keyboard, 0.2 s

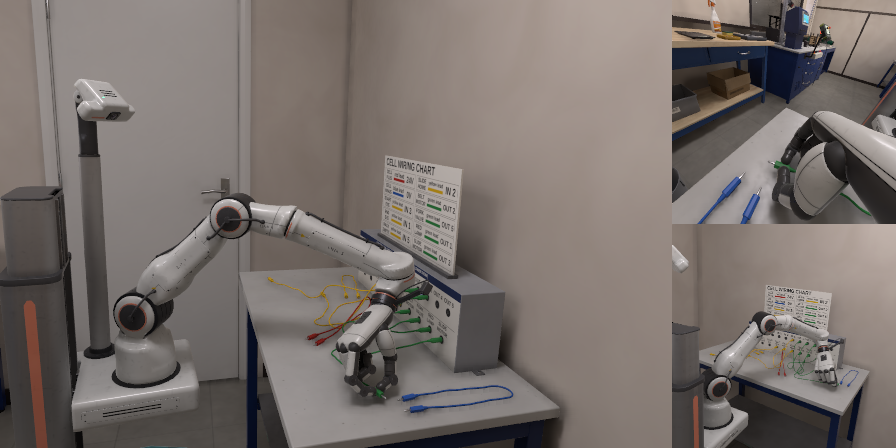R 108 559 938, 21 91 -36, -86 0 -51, 0, tips 24 53 153, 26 78 155, 9 64 89, -14 60 80, -31 60 72. Base. Camera 573, 1 20 98, 100 -4 0

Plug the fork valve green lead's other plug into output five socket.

> d5 r28 w8 k1 q4 l1 thumb -1 -10 6 index -2 8 6 middle 0 1 -2 ring -1 1 -2 little 0 1 -1
